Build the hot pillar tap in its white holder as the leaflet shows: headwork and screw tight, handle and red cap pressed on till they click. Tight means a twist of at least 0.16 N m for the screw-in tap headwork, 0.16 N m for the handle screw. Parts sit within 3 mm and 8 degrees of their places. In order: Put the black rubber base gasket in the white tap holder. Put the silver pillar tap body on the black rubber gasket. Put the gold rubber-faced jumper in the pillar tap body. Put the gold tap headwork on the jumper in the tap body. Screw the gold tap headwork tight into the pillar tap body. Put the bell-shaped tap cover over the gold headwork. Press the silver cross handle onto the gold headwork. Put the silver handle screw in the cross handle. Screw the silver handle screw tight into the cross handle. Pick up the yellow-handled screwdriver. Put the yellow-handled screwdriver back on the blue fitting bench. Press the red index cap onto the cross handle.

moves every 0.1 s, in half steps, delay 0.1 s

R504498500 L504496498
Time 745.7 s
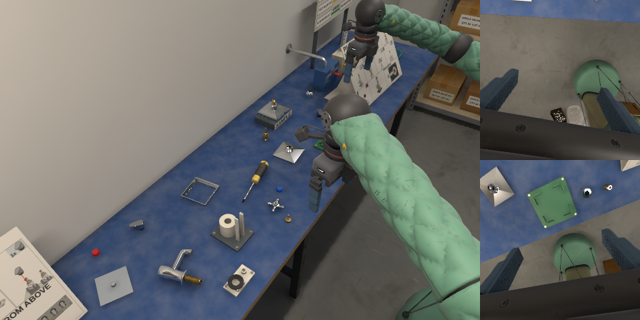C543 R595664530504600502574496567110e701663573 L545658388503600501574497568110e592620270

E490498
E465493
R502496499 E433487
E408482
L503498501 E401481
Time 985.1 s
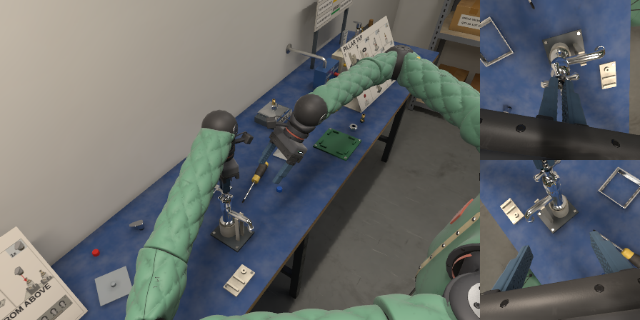C543 R514688437447583480461498592080e634656536 L485692424500600496542497409008e459657302

hold
hold
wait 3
L502496499500506500500
L502496499500518500500
L502496499500528500500
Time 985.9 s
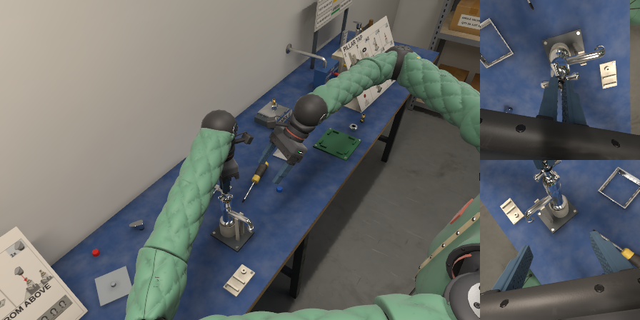C543 R514688437447583480461498592080e634656536 L485692424500600496539497408008e459657302

L502496499500532500500
L502496499500532500500
L502496499500532500500
L502496499501532502500
L502496499501532502500
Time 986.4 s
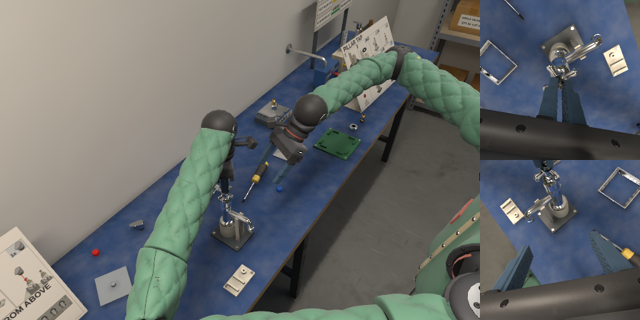C543 R514688437447583480461498592080e634656536 L485692423499600496511497401008e459657302

L502496499500532500500
L502496499500532500500
L502496499500532500500
L504496498500532500500
L504496498500532500500
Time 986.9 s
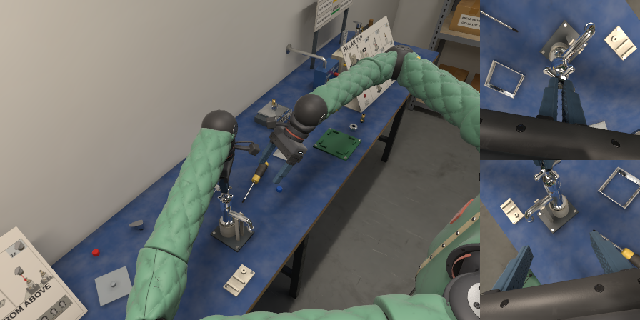C543 R514688437447583480461498592080e634656536 L485692423498600497485497401008e459658302

L502496499500530500500
L502496499502530499500
L502496499502532499500
L502496499500532500500
L502496499500532500500
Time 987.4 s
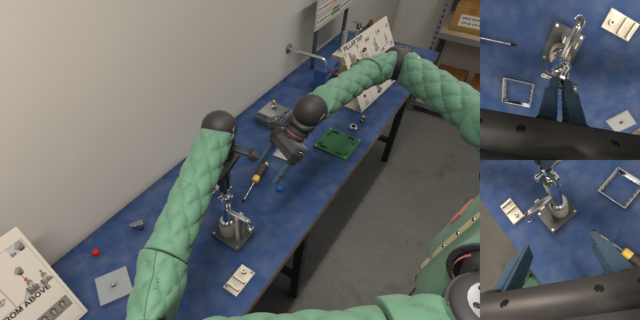C543 R514688437447583480461498592080e634656536 L484692422497600498454497411008e459658302

L502496499500524500500
L502496499500512500500
hold
hold
L502496499500504500500
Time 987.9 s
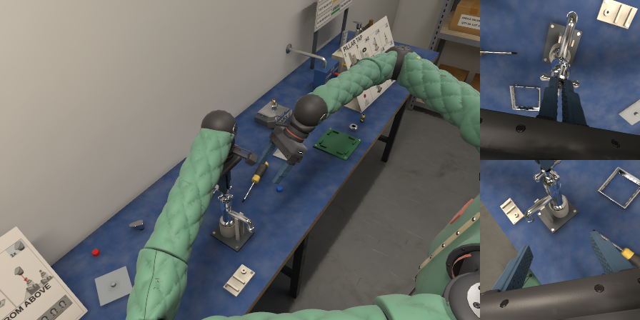C543 R514688437447583480461498592080e634656536 L484692422497600498442497419008e459658302

L502496499500524500500
L502496499500548500500
L502496499500562500500
L502496499500564500500
L502496499500562500500
